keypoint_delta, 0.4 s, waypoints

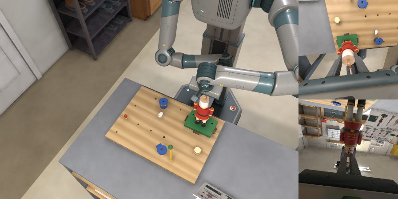R 206 1010 739, -47 -18 -87, 88 0 -48, 11. L 178 1009 682, 9 98 19, -88 -1 47, 45. Base. Camera 2101, -6 82 57, 100 7 0

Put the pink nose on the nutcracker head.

R499500493510500495491500505 L501501500508500495491500504 B500500500
